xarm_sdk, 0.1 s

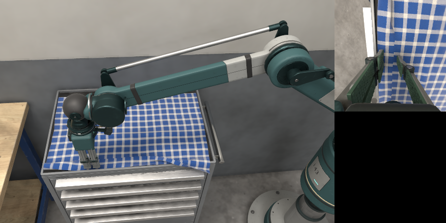R 1150 -31 26, 0 -2 -100, 0 -100 2, 39. Camera 963 621 1014, -10 -66 -74, -99 11 4
arm.set_servo_cartesian([1149.7, -31.3, 26.2, 178.8, 0.1, 0.1])
arm.set_gripper_position(203)

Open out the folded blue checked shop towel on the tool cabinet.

arm.set_servo_cartesian([1150.2, -28.7, 23.2, 178.9, -0.1, 0.1])
arm.set_gripper_position(99)
